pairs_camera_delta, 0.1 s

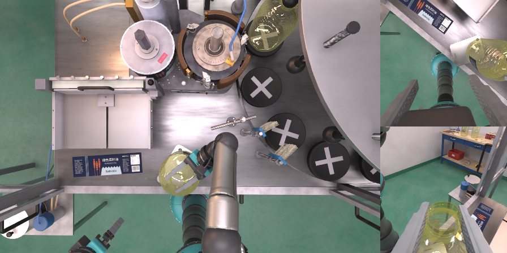R -53 185 813, -69 59 42, -64 -77 4, 44. L -221 289 668, 3 1 100, 70 -71 -1, 80. Camera 1192, -3 -1 -100

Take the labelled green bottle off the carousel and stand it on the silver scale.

R: position x=-10 y=+29 z=+46 rotation rx=+0.4 ry=+0.0 rz=-3.5 grip=-10 | L: position x=+0 y=+0 z=+0
